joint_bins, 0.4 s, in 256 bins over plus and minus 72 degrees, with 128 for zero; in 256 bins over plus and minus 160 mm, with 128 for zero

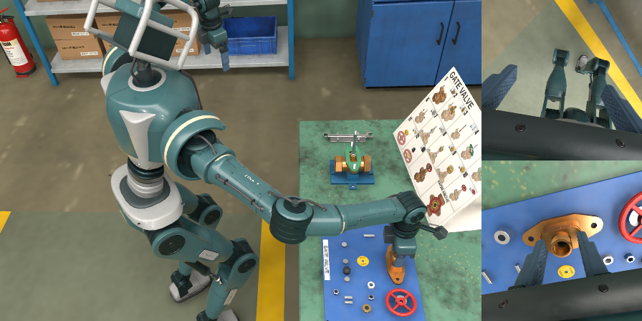R joints 93 83 -109 70 -84 75 23, 386 -621 51, 0 0 -100, -59 -80 0, 40. L joints 111 48 -79 126 -63 103 -98, 314 161 287, 0 0 -100, 0 -100 0, 110. Torso joints 372. Base. Camera -250 -1054 1196, 31 62 -72, 84 -53 -9

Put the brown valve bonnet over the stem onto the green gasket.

128 128 128 128 128 128 128 0 128 128 128 128 128 128 128 255 128 128 128 128
